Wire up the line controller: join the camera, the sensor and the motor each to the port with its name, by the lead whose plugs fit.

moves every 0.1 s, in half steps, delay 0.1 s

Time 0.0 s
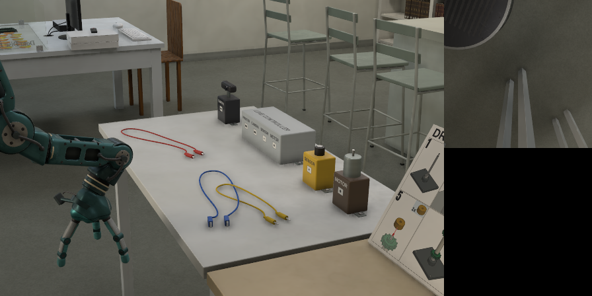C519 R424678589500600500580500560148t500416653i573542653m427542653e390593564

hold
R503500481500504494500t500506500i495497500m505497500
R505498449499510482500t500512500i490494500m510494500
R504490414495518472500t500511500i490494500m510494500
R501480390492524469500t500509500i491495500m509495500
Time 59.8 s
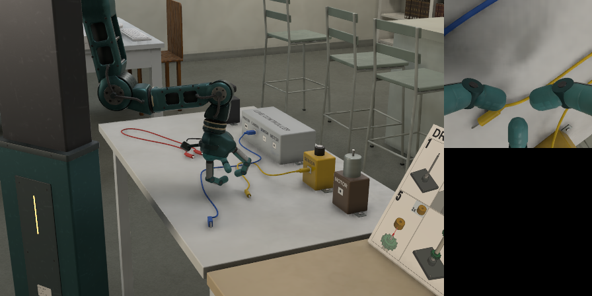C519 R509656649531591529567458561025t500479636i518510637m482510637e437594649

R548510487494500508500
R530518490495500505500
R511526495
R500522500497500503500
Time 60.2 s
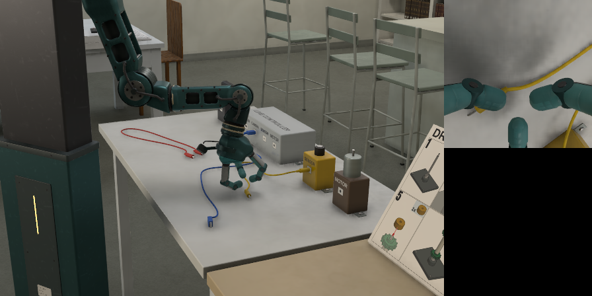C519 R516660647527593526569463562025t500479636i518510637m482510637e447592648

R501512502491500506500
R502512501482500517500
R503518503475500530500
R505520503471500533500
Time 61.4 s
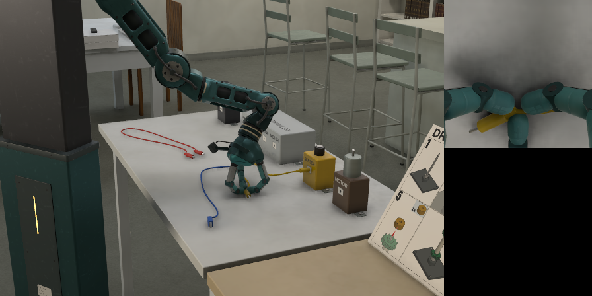C519 R515666647500600501574500567009t500487636i511506636m489506636e468581654

R501498502t500505497i492495495m508496495
Rt500506497i492495495m508495495
Rt500503498i496498497m504497497
R498498501t500502500i498499500m502499499
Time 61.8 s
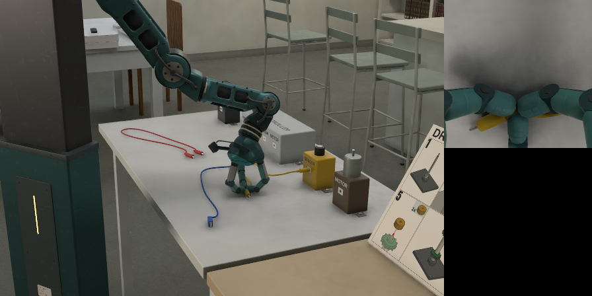C519 R515665647500600501574500567004t500489635i508505635m491505635e468581654

R500496500t500501500
R500494500
R500490500i498499499
R500480500t500502499
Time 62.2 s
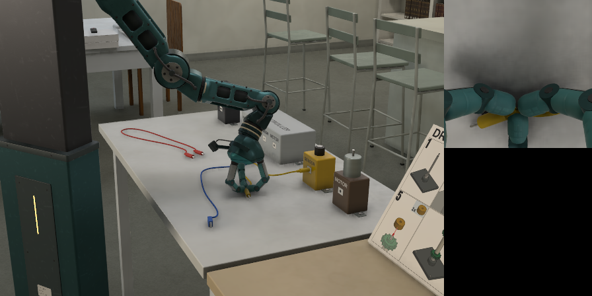C519 R515664647500600501574500567005t500488636i508505636m490506636e467582654

R502464501
R515454502500498494500
R533452501500492485500
R531466500500492485500
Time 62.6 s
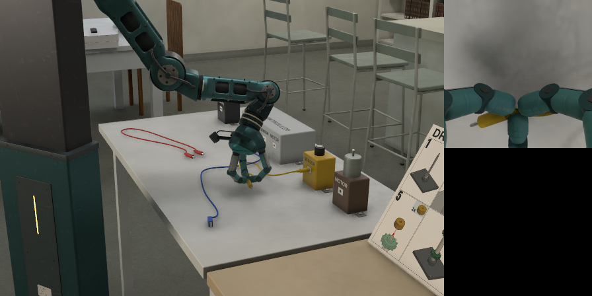C519 R519656648505600501573496568005t500488636i508505636m490506636e465584654

R515484500
hold
hold
R500502523499482498500
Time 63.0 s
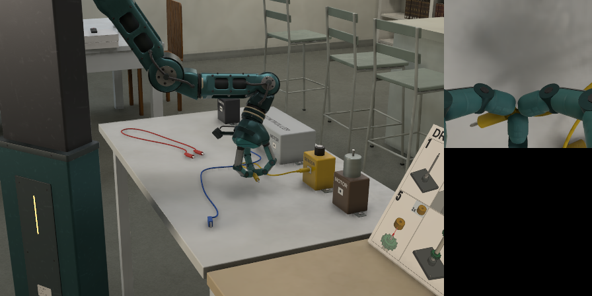C519 R521654648508600501571494570005t500488636i508505636m490506636e464584654

R497502551498464499500
R494500578496446499500m502499499
R491496591495436497500
R489496598495430497500
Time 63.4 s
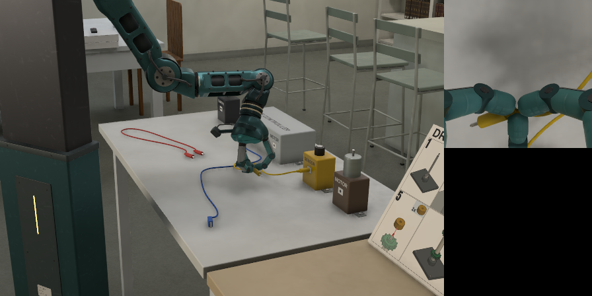C519 R520654662509600502543495590005t500488636i508505636m490506636e459586660

R489496598495428495500
R489498598495428495500i499499499
R489500596495430495500
R488498594495430495500
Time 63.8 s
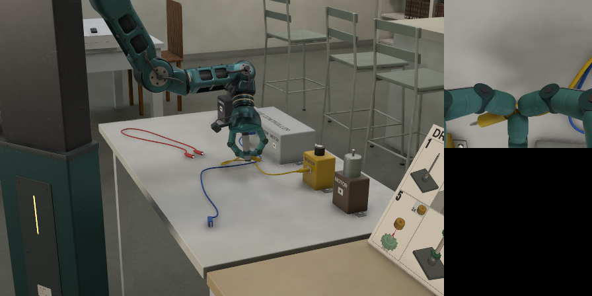C519 R518653682510599502493499600005t500488636i508505636m490506636e453588667

R488494594497430495500
R488492592497430495500
R487494590495430495500
R487496589494432493500
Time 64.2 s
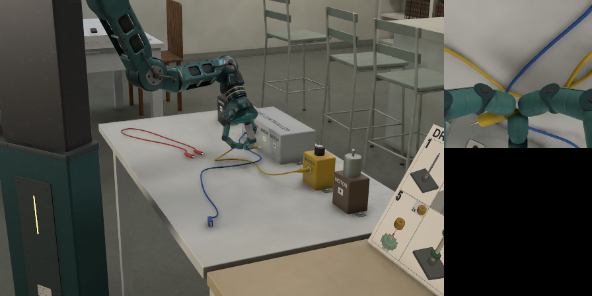C519 R516652702512599504445504583005t500488636i508505636m490506636e448588672

R491500583496438493500
R504506561499460496500
R518510537499482498500
R517508516502494499500
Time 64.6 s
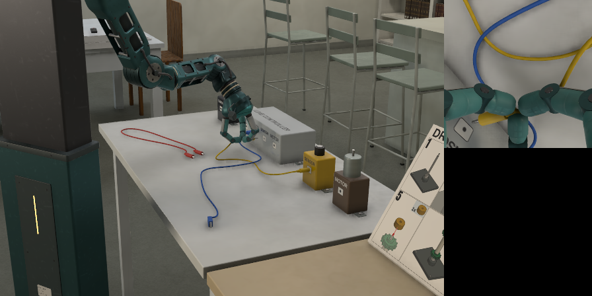C519 R516653715514599505422508562005t500488636i508505636m490506636e448587677

hold
hold
hold
hold
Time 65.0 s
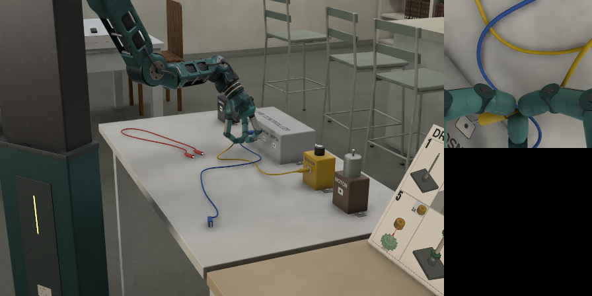C519 R517653715513599506422507562005t500488636i508505636m490506636e449586677

hold
R505504505502500493500
R510506506505500486500
R505506505
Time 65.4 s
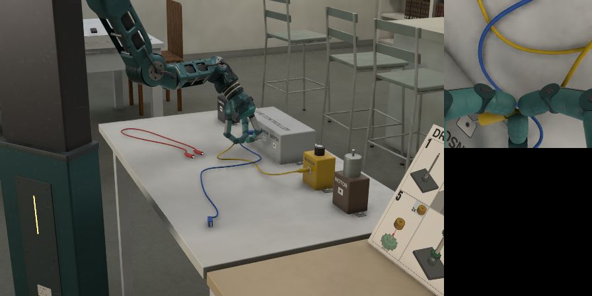C519 R518654716518598507422510562005t500488636i508505636m490506636e448587677

hold
R501500502499500498500
R500500500
hold
